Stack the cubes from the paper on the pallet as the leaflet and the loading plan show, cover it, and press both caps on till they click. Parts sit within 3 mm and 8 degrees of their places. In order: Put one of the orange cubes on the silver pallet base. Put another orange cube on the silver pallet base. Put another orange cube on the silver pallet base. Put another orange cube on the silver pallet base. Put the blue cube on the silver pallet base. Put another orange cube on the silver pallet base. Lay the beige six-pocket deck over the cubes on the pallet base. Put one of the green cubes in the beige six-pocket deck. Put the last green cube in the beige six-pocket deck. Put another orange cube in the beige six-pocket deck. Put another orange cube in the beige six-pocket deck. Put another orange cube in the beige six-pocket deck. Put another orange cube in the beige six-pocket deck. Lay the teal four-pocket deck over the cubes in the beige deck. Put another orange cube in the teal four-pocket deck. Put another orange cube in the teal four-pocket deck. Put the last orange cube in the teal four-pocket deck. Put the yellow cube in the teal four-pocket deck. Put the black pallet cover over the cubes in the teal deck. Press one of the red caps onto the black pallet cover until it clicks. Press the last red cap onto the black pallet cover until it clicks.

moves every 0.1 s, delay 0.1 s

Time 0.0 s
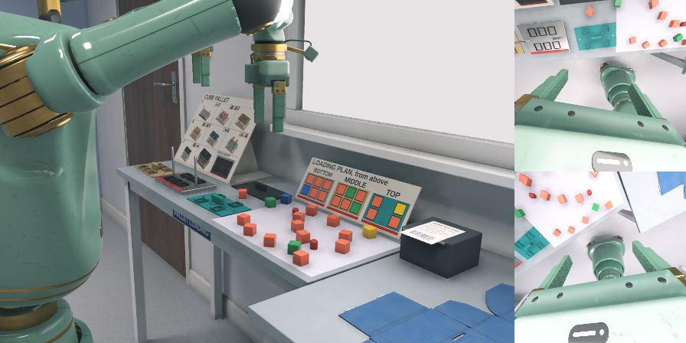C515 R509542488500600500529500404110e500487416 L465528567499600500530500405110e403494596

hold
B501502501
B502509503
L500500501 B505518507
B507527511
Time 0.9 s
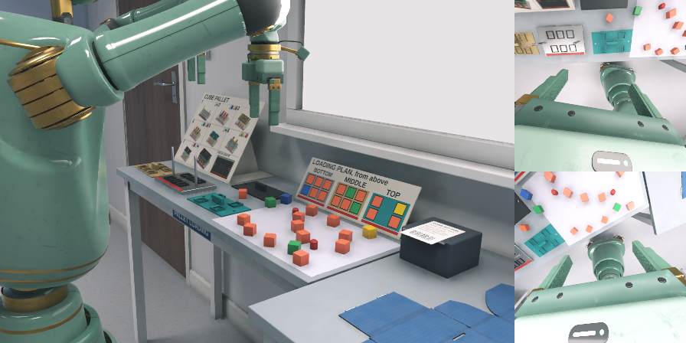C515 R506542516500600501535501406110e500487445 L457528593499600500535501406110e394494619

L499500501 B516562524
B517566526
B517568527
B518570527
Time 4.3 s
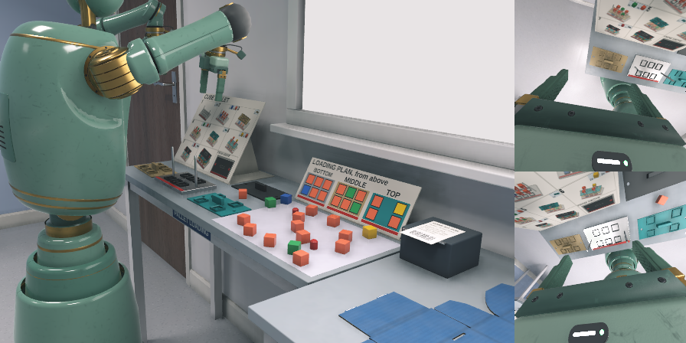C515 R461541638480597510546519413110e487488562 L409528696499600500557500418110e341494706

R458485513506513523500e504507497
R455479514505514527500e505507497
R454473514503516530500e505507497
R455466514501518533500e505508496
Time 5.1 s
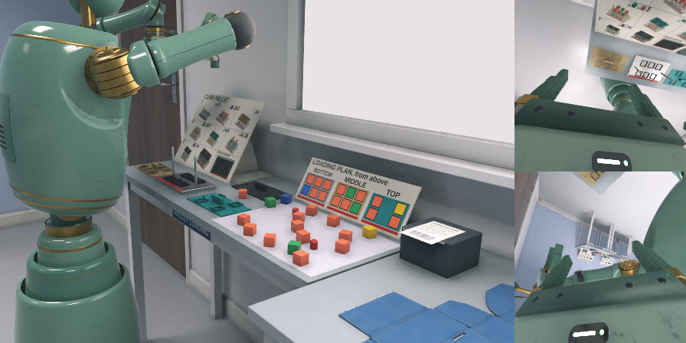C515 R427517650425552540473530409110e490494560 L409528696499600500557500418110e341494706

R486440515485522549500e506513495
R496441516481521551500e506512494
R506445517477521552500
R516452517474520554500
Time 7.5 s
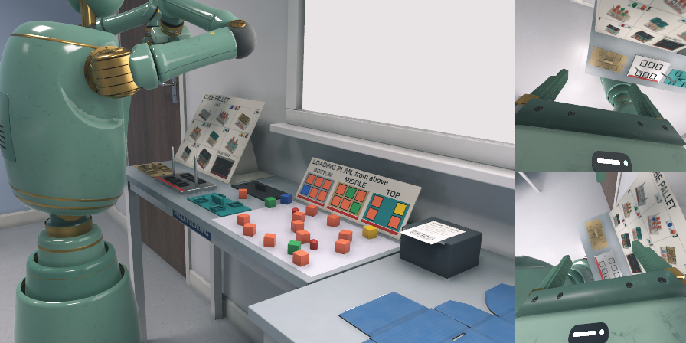C515 R430518638480584551590495543110e490497564 L409528696499600500557500418110e341494706

R497506478488501498500e497496504
R497503482490501498500e497496504
R498502486493500498500e497496503
R499501490495500498500e498497502
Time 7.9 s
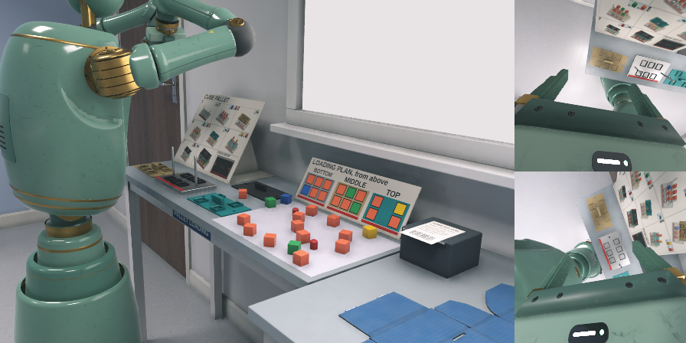C515 R429520630483591539591500542110e489496565 L409528696499600500557500418110e341495706

R500501494e499499501
Re499498500
R500500500499500500500
hold
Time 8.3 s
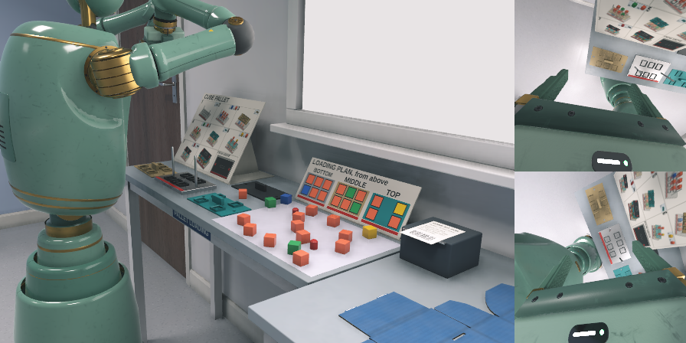C515 R429520627484593534591500542110e489496565 L409528696499600500557500418110e341494706

hold
R507508496500500500460
R515518493500501500460
R523529489498503500460e513526484
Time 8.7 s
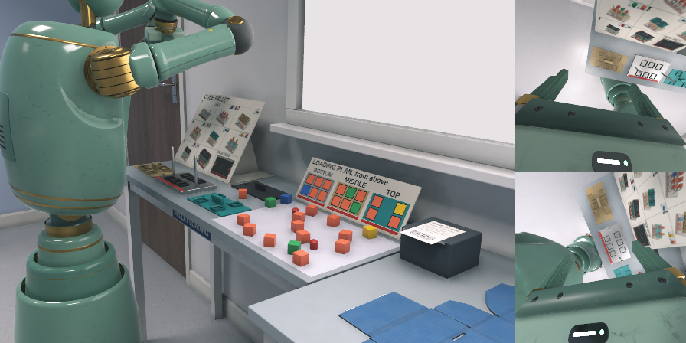C515 R430522627484593534591500542110e489496564 L409528696499600500557500418110e341494706

R528535487496504500460e514530480
R532540485494505499467e513530477
R533541484493507499500e511528475
R533541484493507499500
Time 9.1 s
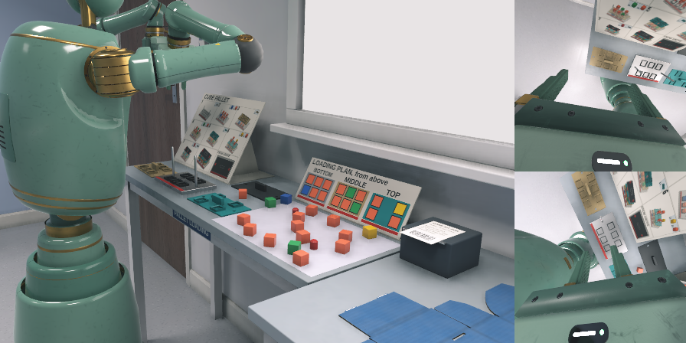C515 R442536622486594530593502537037e495508556 L409528696499600500557500418110e341495706

R533541484493507498500
R534542484493507498500
R534541485493507498500
R533541485493507498500
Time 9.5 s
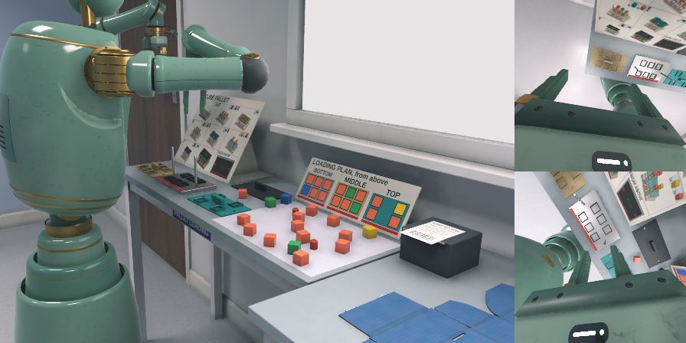C515 R458556614491598520597504525037e499522542 L409528696499600500557500418110e341494706

R533541485493507498500e499525480
R534541484493507497500e498525481
R534540484493507497500e497523482
R533541485493507497500e497521484
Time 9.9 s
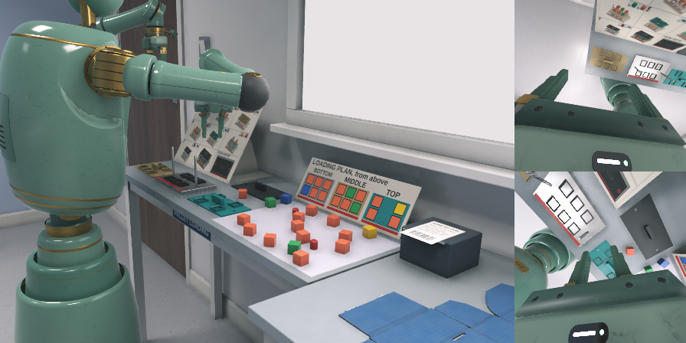C515 R472574608495599510599503515037e498532534 L409528696499600500557500418110e341494706

R533541485494507497500
R531540486495506497500
R529538488496504498500
R522532491498502498500
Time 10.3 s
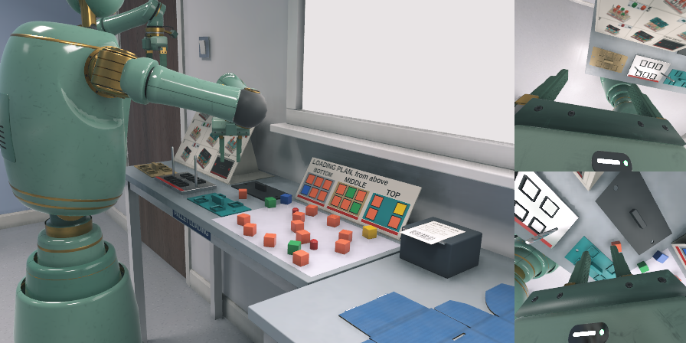C515 R486591601499600502600501506037e496540529 L409528696499600500557500418110e341494706

R515524494
R507513497
hold
hold
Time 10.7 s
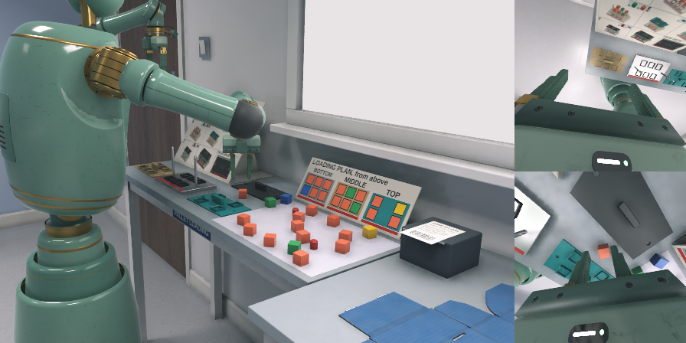C515 R491600599500600500600500505037e495544527 L409528696499600500557500418110e341494706

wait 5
R499499500
hold
hold
R500499500
hold
R501503496500501500500
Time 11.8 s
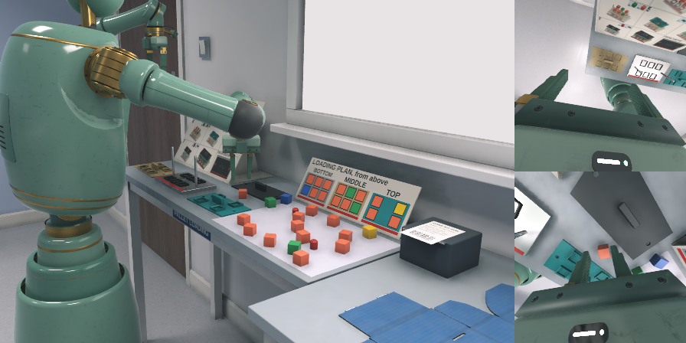C515 R491600599500600501600500505037e495544527 L409528696499600500557500418110e341494706

R502511489
R503517486
R502519490
R501517496500501500500
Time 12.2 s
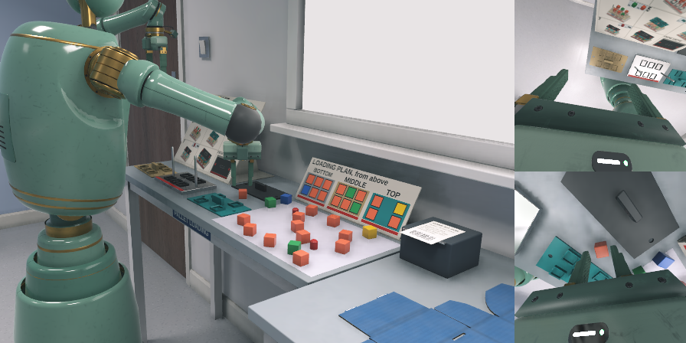C515 R492606595500600501600500504037e493547523 L409528696499600500557500418110e341494706

R500514498
R500509499
hold
hold
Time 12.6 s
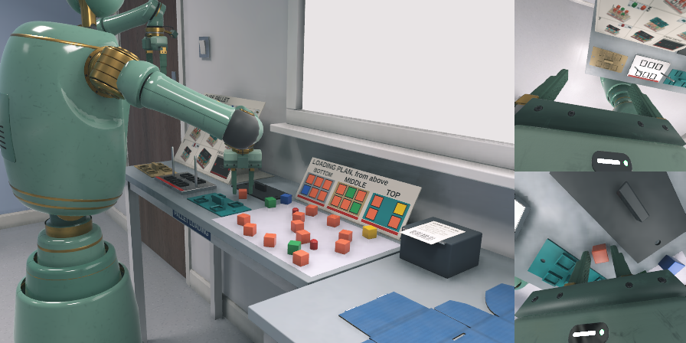C515 R492610595500600500600500503037e492549523 L409528696499600500557500418110e341494706

hold
R500499500500500500481
hold
hold
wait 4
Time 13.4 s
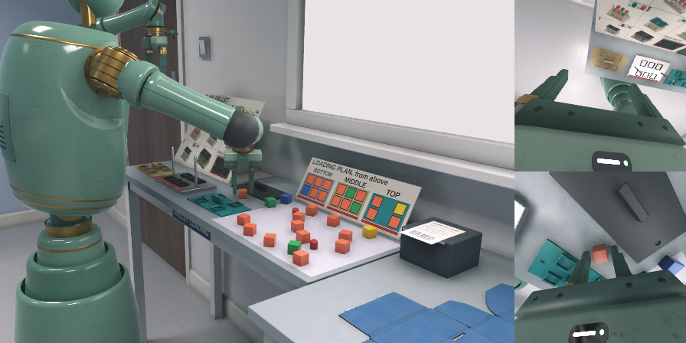C515 R492610595500600500600500503026e492549523 L409528696499600500557500418110e341494706

hold
hold
R499500500500500500492
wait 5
R500500499
hold
hold
hold
R499490500
R498480501
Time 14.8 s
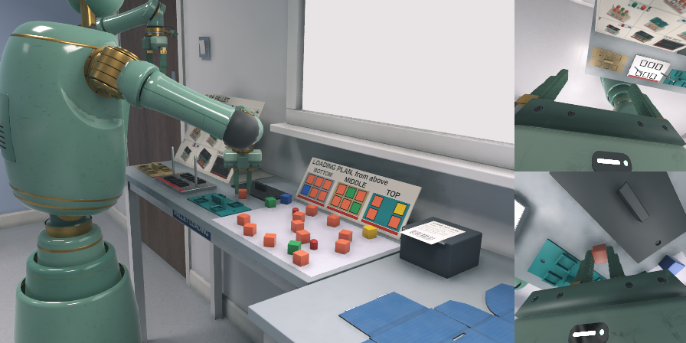C515 R492610595500600500600500503024e492549523 L409528696499600500557500418110e341494706

R495476504500499500500
R491479509
R484482516499496500500
R477484522499492500500
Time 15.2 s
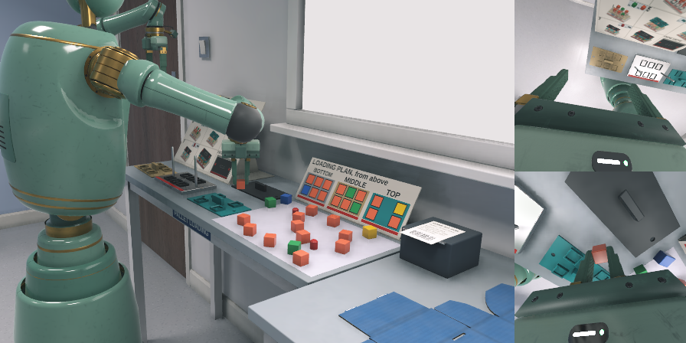C515 R490602597500600501600500504024e494545524 L409528696499600500557500418110e341494706

R471488527500488500500
R466491532500486500500
R462495536500484500500e494505544
R460496540501482500500e490507549
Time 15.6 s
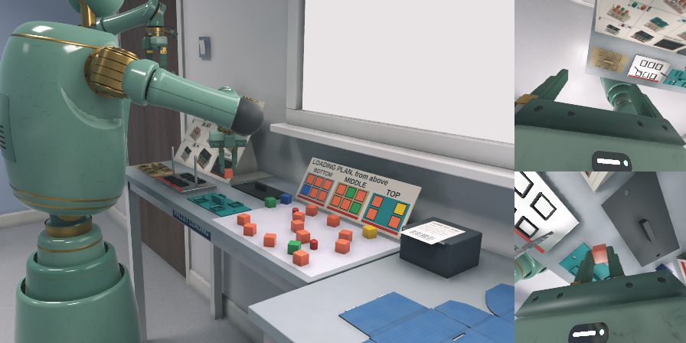C515 R479597608500600500598500520024e495543538 L409528696499600500557500418110e341494706

R458498541501481500500e487506550
R458498541501481500500e483504550
R459499539501483500500e480504548
R462500536501485500500e478504543
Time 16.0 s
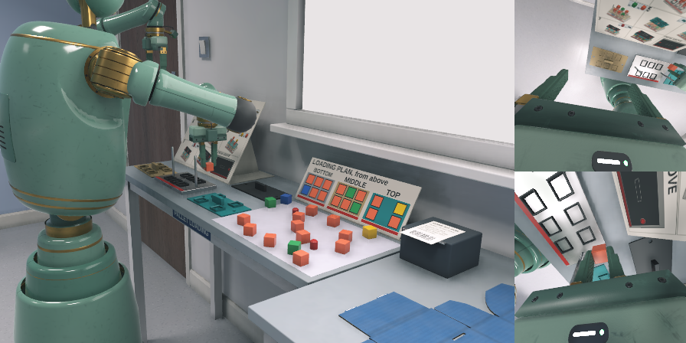C515 R462596625500600500589500545024e489545559 L409528696499600500557500418110e341494706

R470502529500490500500e480504534
R479502521
R488502510
R496500503501500500500
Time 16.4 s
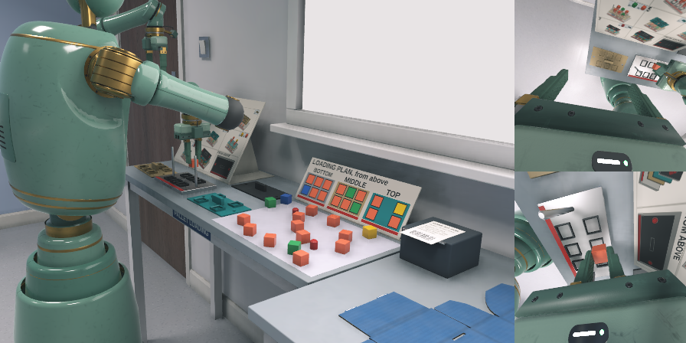C515 R448597638500600499582500558024e480546575 L409528696499600500557500418110e341494706

hold
hold
hold
hold
hold
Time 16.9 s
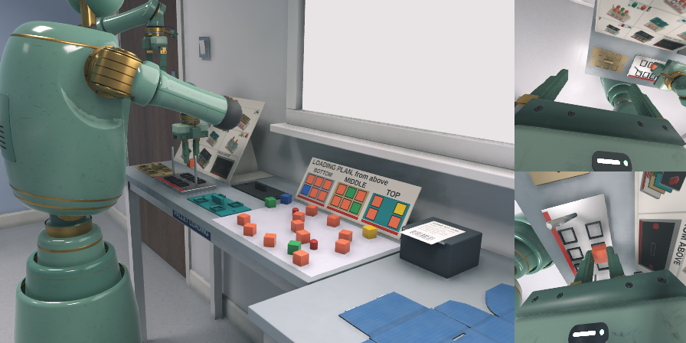C515 R448597638500600500582500558024e480546574 L409528696499600500557500418110e341494706

R501499495
R502499490500501500500
R502500489
R502502492
